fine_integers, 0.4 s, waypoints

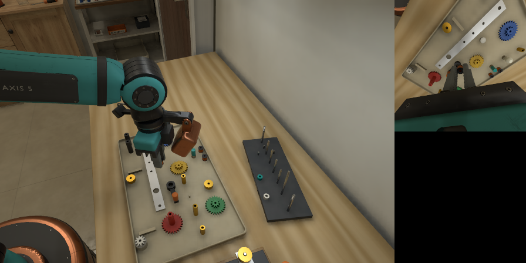R 634 65 897, 0 0 -100, 38 93 0, 15. Camera 673 -363 1381, 10 72 -69, 98 -18 -4
63400,6549,89711,6018,30825,50,1464

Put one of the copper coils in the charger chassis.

80545,9192,95292,10468,29586,16,0
